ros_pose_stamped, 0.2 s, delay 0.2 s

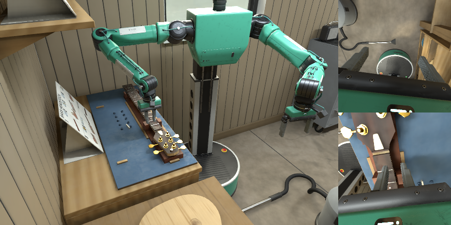R 367 -455 127, 1 0 -100, 22 -97 0, 27. L 703 130 196, 0 0 -100, 0 -100 0, 110. Base. Camera 1442 -556 833, -84 16 -52, 20 98 -2
right_pose: {position: {x: 0.3669, y: -0.4549, z: 0.1266}, orientation: {x: -0.994, y: -0.112, z: -0.004, w: 0.001}}
right_gripper: {position: 0.0270}
left_pose: {position: {x: 0.7026, y: 0.1298, z: 0.1964}, orientation: {x: -1.000, y: -0.001, z: 0.002, w: 0.001}}
left_gripper: {position: 0.1100}
base: {forward: 0.0000, left: 0.0000, turn_left: 0.000}

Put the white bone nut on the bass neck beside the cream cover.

right_pose: {position: {x: 0.2779, y: -0.5331, z: 0.1268}, orientation: {x: -0.987, y: -0.159, z: -0.004, w: 0.001}}
right_gripper: {position: 0.0125}
left_pose: {position: {x: 0.7015, y: 0.1301, z: 0.1971}, orientation: {x: -1.000, y: -0.001, z: 0.001, w: 0.000}}
base: {forward: -0.0001, left: 0.0000, turn_left: 0.000}
